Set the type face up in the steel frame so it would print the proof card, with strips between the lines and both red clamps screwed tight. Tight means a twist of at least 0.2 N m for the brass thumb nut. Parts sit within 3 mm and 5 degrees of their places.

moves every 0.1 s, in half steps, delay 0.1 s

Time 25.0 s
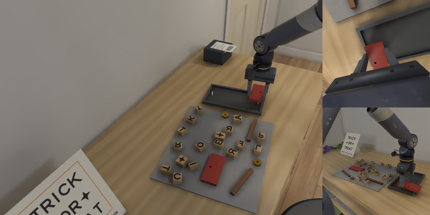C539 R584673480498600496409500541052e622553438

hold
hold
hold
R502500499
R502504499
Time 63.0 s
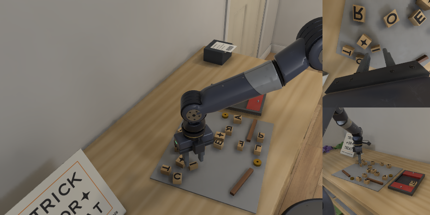C539 R512673396500600500594500535040e585571392

R504522499
R504520500
R503512501
R503506501
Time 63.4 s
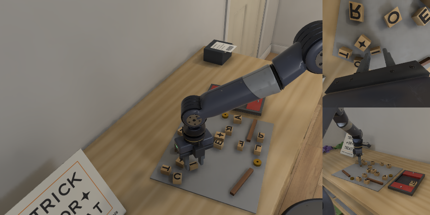C539 R512678396500600500594500535040e583573392

hold
hold
R502498499500500500480
hold
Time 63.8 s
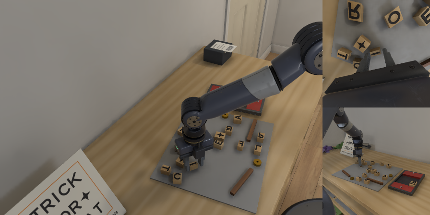C539 R512678396500600500594500535040e583573392

hold
hold
hold
hold
R503478501
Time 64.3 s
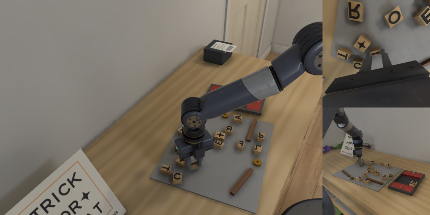C539 R512678396500600500594500535029e583574392

R504458505500502500500
R515448524500516500500
R528454547500532500500
R541470570500546500500
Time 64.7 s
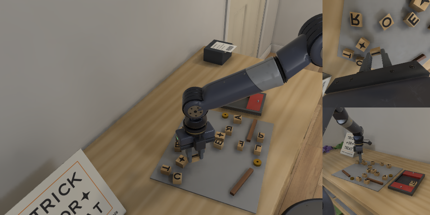C539 R514670399500600500596500527029e586569393

R549490586500556500500
R552498594500562500500
R553500591500562500500
R553498591502562499500
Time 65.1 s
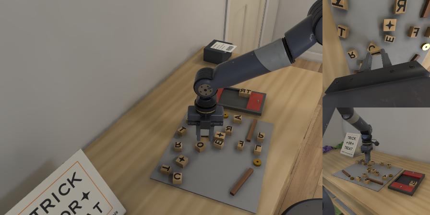C539 R524668418500600499599500484029e592562403

R555498595502562499500
R554496593500562500500
R551496590500562500500
R551496590502562499500
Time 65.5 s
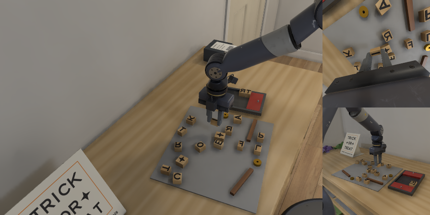C539 R536668439500600499580500440029e598558413

R554498593502562499500
R554498593500562500500
R553498591500562500500
R553498591500562500500
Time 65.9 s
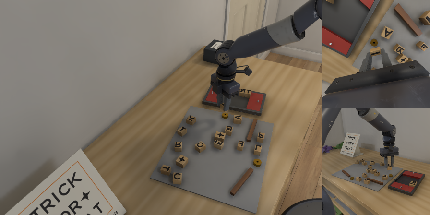C539 R547667459500600500543500410029e604558423

R555498590500562500500
R553498591502562499500
R552500594502562499500
R550502588500558500500
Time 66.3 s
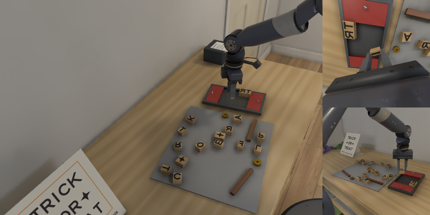C539 R558667480500600500496500400029e610559433

R547504581500554500500
R531508555502538499500
R517514530502520499500
R509512514502510499500
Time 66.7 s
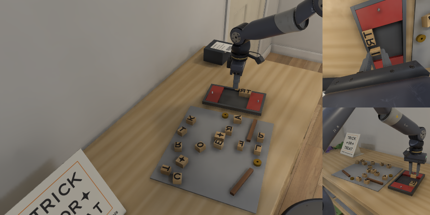C539 R566669495500600500462500408029e614563442

R504506505
hold
hold
hold
hold
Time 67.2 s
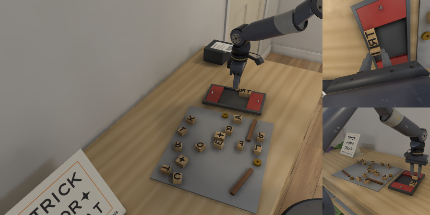C539 R567671496501600500459500409029e614565444

hold
R501498497
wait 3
R504510499
R504522499
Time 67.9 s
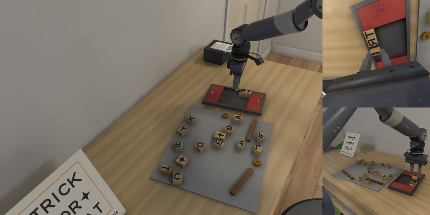C539 R567672496501600500459500409029e613565444

R504528499
R502528499
R504520500
R507508502
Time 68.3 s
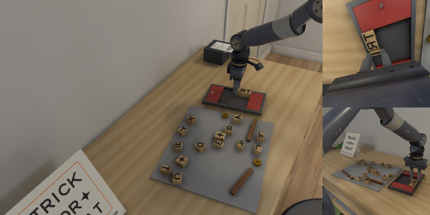C539 R567677496501600500459500409029e612568445

R509502501
R509502501
R506500500
R504500499
